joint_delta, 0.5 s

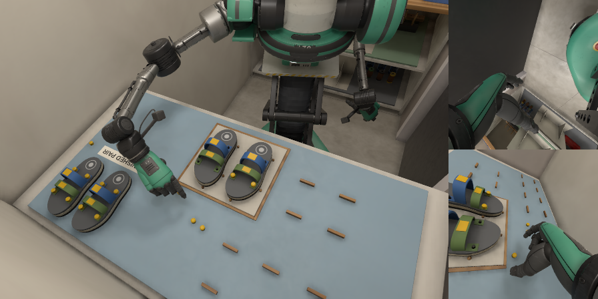R joints 76 55 -56 65 103 -76 -41, 599 -335 913, -13 12 -98, 68 73 0, 53, tips 15 0 125, 15 93 125, 6 44 74, -10 40 66, -21 39 60. L joints -51 -2 4 134 -19 -101 43, 12 275 653, -77 -19 -61, -25 -78 57, 96, tips 15 12 123, 21 -106 124, 4 -106 125, -13 -107 122, -28 -104 102. Torso joints 213. Base. Camera 925 -57 1596, -55 -19 -81, -18 98 -10

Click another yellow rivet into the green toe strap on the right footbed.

R475494501490500520481470t500521499i500478500m500499501r500500500l500500500 B500500500
